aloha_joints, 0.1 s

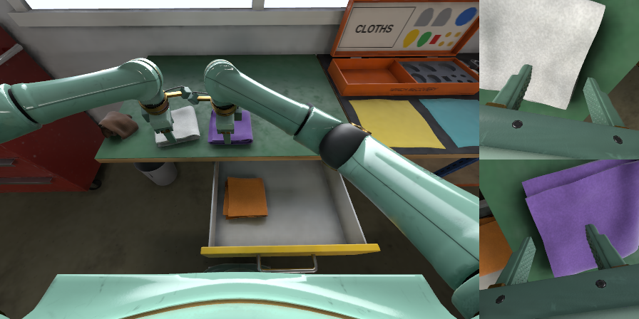R joints 74 -2 -66 71 87 -120 12, 560 40 848, 18 0 -98, 98 1 18, 65. L joints 90 42 -90 96 100 -96 9, 564 228 847, 18 5 -98, -95 -25 -18, 67. Torso joints 258. Base. Head 0 57. Camera 170 0 1279, 54 0 -84, 0 -100 0
[1.574, 0.740, -1.573, 1.668, 1.745, -1.670, 0.156, 0.61, 1.298, -0.032, -1.150, 1.243, 1.524, -2.097, 0.211, 0.59, 0.258, 0.000, 0.000, 0.000, 0.001, 0.999]

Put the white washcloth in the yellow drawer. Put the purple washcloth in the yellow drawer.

[1.545, 0.733, -1.575, 1.652, 1.709, -1.641, 0.143, 0.61, 1.277, -0.037, -1.158, 1.222, 1.483, -2.058, 0.189, 0.59, 0.258, 0.000, 0.000, 0.000, 0.004, 0.997]
